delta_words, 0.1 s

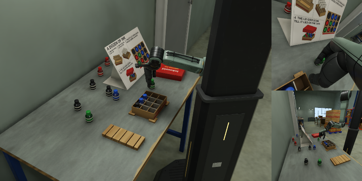R 66 739 1181, 0 100 -1, -10 1 99, 20, tips 19 29 148, 20 83 150, 8 53 87, -14 48 79. Base. Camera 842, -1 56 83, 100 1 0

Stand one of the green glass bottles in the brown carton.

R right 15 down 2 away 50 tipaway 1 cw 7 close 1t500500500i500500500m500500502r500500500 B500500500
